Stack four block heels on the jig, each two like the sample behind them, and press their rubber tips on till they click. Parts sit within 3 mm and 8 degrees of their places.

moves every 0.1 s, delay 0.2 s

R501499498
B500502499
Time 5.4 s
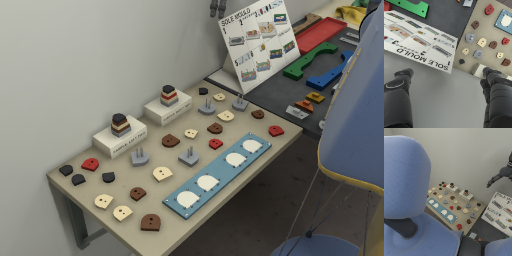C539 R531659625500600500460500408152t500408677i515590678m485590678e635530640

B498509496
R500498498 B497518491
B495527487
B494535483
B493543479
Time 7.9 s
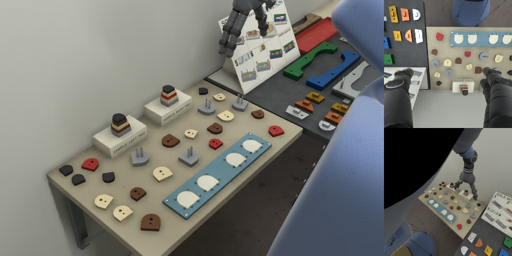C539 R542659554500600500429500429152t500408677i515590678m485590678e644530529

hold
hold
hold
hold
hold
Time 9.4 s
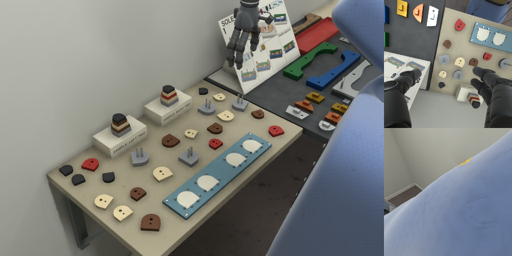C539 R546689579500600498450498413110t500429677i515562678m485562678e644556555

R500543500t500509500i500488500m500488500e495529519
R499537498t500509500i500489500m500489500e492521514
R500532496t500510500i500495500m500495500e492519512
R500528497501500500500t500510500i500496500m500496500e494518511
R500523498t500510500
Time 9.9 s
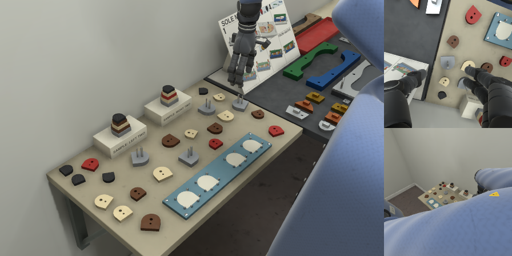C539 R546712581500600498452498412080t500443677i515546678m485546678e640570565

R500518498t500501500
R500511498t500508499i500492499m500492499
R500506498t500501500i500499500m500499500
R500503498t500509499i500495499m500495499
R500501498t500502500i500503500m500503500
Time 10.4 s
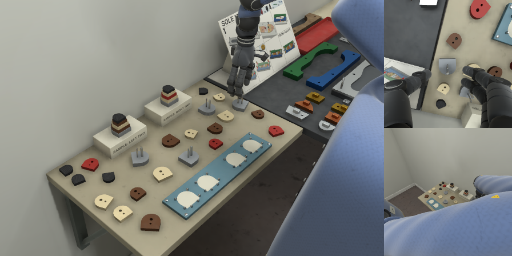C539 R546721581500600499452499412064t500453676i515540678m485540678e638575568

hold
Ri500504501m500504501
hold
hold
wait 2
R500498498
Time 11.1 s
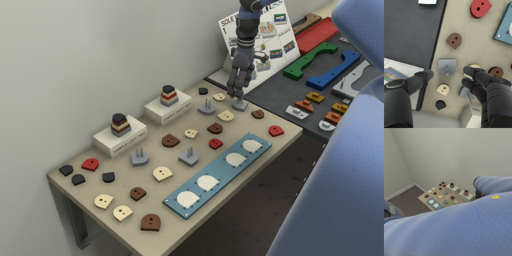C539 R546722581500600499452499412066t500456676i515544678m485544678e638575568

R500497497
hold
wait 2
R500503500
R501508500
R502516500
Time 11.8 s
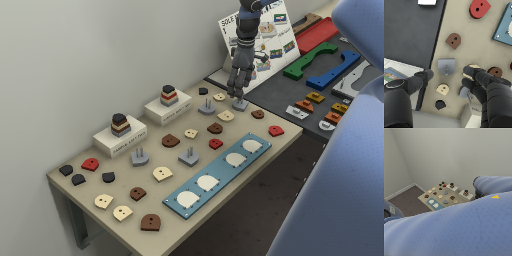C539 R546722580500600499452499412066t500456676i515544678m485544678e637576568

R502521500
R501523500
R500522500
R500517499
R500512498
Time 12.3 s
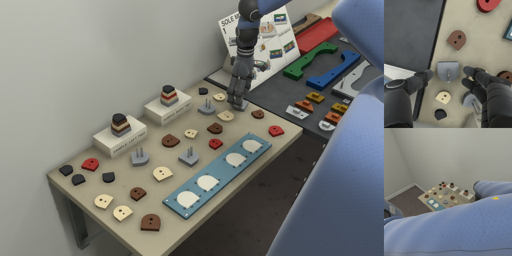C539 R546733581500600499452499412066t500456676i515544678m485544678e634581571

R500506498
R500502497
R500499498
hold
hold
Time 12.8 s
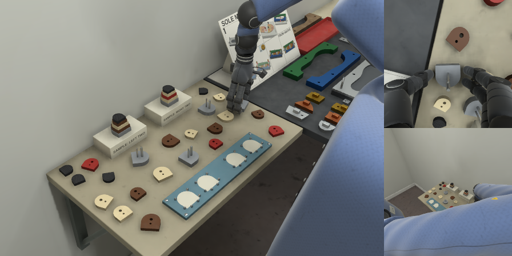C539 R547737581500600499452499412066t500456676i515544678m485544678e633583572

Rt500505501i500495500m500495500
hold
Rt500505500i500495500m500495500
Rt500506500i500495500m500495500
Rt500506500i500495500m500495500
Rt500501500i500494500m500494500
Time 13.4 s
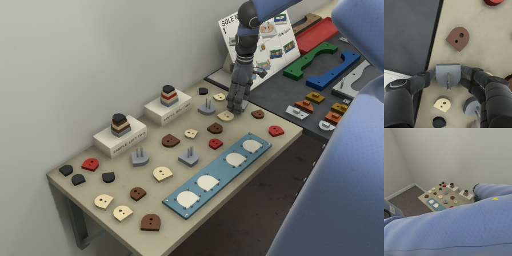C539 R547737581500600499452499412055t500461677i515539678m485538678e633583572

Rt500503499i500497499m500498499
Rt500508498i500495499m500495499
R500496498t500514497i500493498m500493498
R499492497500501500500t500514497i500491498m500492498
R498486490i500490498m500490498
